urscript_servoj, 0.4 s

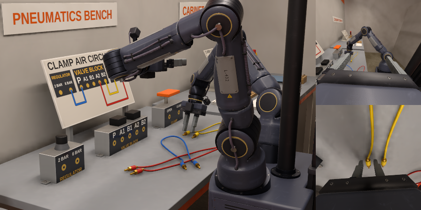R joints 16 44 -28 78 25 61 -129, 492 -409 24, 6 36 -93, -98 18 0, 31. L joints 9 2 -4 109 60 100 67, 327 119 400, -15 -99 -7, -99 15 5, 110. Torso joints 527. Base. Camera -310 1336 587, 47 -85 -23, -88 -48 0
servoj([0.2785, 0.7640, -0.4874, 1.3645, 0.4373, 1.0689, -2.2506]) # right
rq_move(183) # right
servoj([0.1518, 0.0433, -0.0653, 1.8987, 1.0407, 1.7441, 1.1776]) # left
rq_move(0) # left
set_torso([0.527])
set_base([0.000, 0.000, 0.0000])

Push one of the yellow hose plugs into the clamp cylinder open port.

servoj([0.2671, 0.7810, -0.5025, 1.3720, 0.4596, 1.0533, -2.2643]) # right
servoj([0.1516, 0.0431, -0.0652, 1.8981, 1.0410, 1.7443, 1.1785]) # left
set_base([0.000, 0.000, -0.0006])
